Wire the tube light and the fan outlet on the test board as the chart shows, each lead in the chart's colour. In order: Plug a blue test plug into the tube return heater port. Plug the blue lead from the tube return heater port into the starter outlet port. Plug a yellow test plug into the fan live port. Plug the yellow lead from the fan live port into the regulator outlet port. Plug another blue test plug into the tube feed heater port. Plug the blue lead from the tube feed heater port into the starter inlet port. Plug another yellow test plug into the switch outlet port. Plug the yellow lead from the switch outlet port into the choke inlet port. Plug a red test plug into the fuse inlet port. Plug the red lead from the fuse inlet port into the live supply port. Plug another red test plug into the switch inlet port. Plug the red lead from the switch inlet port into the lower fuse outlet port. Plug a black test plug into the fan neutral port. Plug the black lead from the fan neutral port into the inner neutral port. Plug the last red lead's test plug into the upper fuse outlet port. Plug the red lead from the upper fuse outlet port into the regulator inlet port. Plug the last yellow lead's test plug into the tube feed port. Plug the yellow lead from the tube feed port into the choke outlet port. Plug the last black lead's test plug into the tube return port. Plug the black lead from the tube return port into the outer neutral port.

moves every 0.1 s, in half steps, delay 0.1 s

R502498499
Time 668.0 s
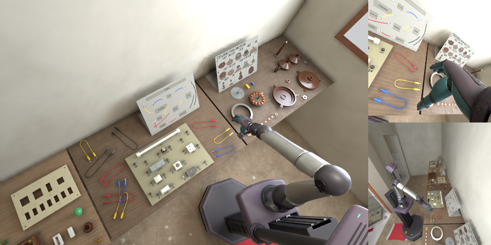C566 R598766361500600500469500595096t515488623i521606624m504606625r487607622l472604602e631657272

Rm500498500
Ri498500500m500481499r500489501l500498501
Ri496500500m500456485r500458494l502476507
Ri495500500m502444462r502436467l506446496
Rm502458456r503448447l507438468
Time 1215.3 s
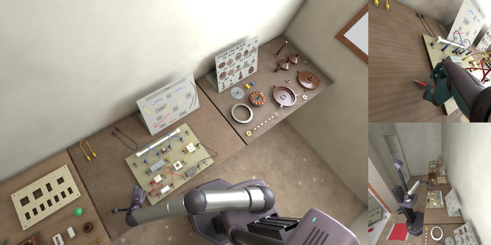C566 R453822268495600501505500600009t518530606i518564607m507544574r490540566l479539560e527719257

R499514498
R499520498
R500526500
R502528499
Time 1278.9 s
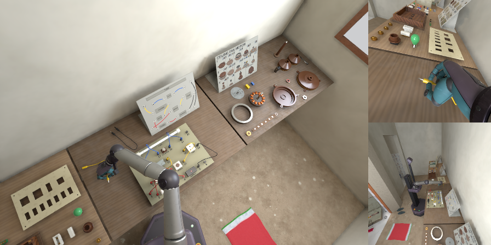C566 R408814293510595471405500470000t518535606i519556608m507545563r490543556l478542551e500733279

R531460511537522510500
R532468513539522509500
R532472514538522508500
R534476514539522505500
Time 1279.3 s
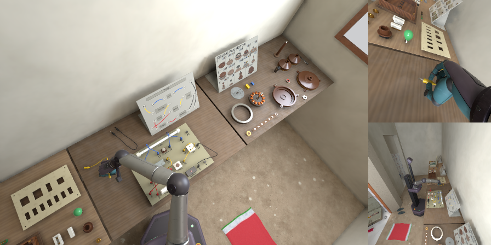C566 R413807297501600494401500484000t518535606i519556608m507545563r490543556l478542551e511715270

R534478514538522503500
R535480511538520503500
R535482511538520503500i501493496
R538484512539520501500
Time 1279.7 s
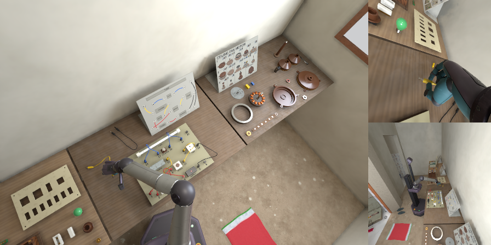C566 R418803300500599516400500496000t518535606i519556608m507545563r490543556l478542551e513703261

R537486515539520499500
R537488515540520498500i501494497
R537492515540520496500i501493496
R537494515540522496500t502508496i502492495
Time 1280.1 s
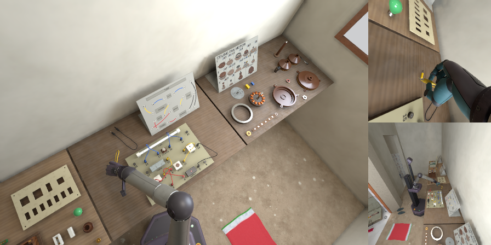C566 R425802303503593537400500508000t518535606i519556608m507545563r490543556l478542551e505693247

R536494517539522494500t502510495i502491494
R535496520539522494500t502511494i502489494
R536498524539522494500t502512494i502488493
R535504526538524492500t502514493i503487492
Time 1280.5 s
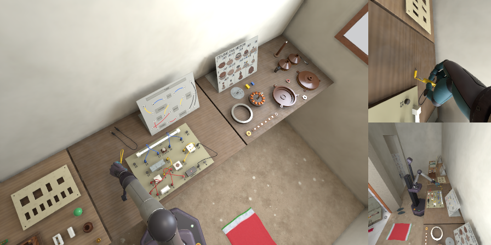C566 R430801307511583555402500520000t518535606i519556608m507545563r490543556l478542551e487688232

R535508526539524490500
R535514526538524486500
R536518528538524486500e397544462
R539524529539522483500
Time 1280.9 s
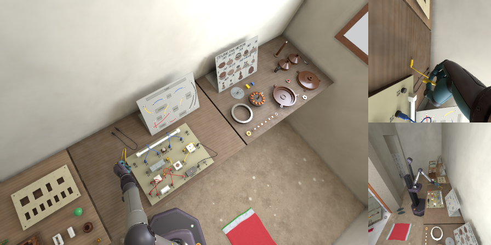C566 R436802312523569569406499533000t518536606i519556608m507545563r490543556l478542551e470693223

R539530529539518483500
R534536523534512483500
R529542516528506488500
R522540510520502491500
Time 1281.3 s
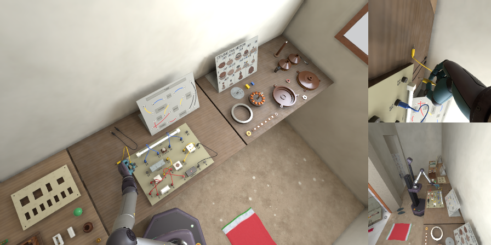C566 R442807317536551578409500542000t519536606i519556608m507545563r490543556l478542551e456703222

R515536504t501509495i502491494l500500499
R509524501506500498500t501506497i501494497r500501499
hold
hold
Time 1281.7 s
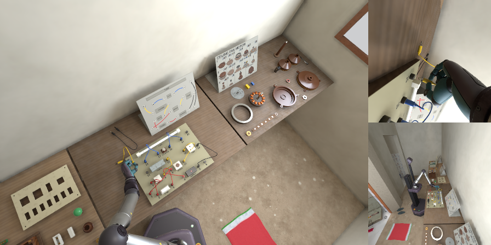C566 R444812318537545581409500542000t519535606i519556608m507545563r490543556l478542551e451708224

hold
hold
hold
hold
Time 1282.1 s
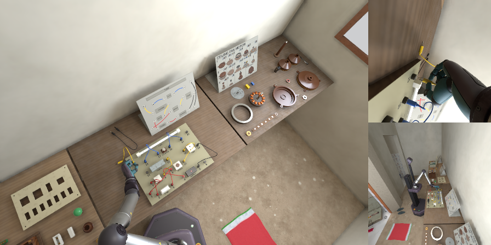C566 R445812318538545581409500542000t519535606i519556608m507545563r490544556l478542550e451709224

hold
hold
hold
hold
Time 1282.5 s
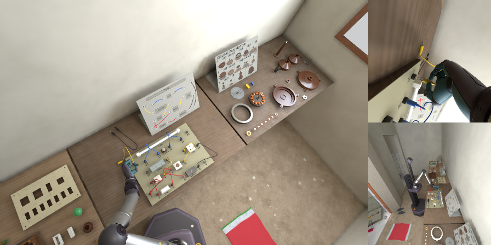C566 R444812318538545581409500542000t519535606i519556608m507545563r490544556l478542550e451709224

hold
hold
hold
R503500501
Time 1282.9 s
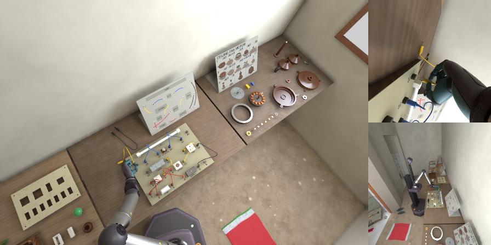C566 R445812318538545581409500542000t519535606i519556608m507545563r490544556l478542550e451709224

R505502502
hold
R504504500
R504504498
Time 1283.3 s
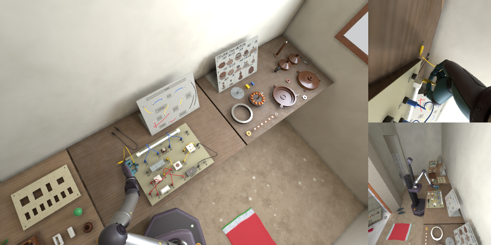C566 R445813318538545581409500542000t519535606i519556608m507545563r490544556l478542550e451709225

R504506498
R504506498
R504506498
R502506499
